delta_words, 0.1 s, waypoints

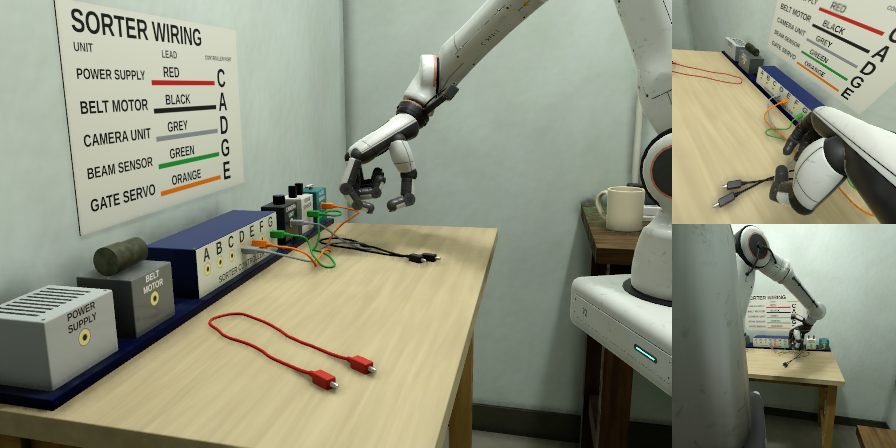R 77 225 1162, 4 97 -23, -98 0 -18, 10, tips 25 44 154, 25 89 157, 9 61 106, -14 57 94, -30 55 84. Base. Camera 303, -1 20 98, 100 3 0

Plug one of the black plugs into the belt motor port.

R right 15 down 7 near 8 tipnear 5 ccw 14 tipright 2 close 1t499501500i500500500m500500500l500500500 B500500500
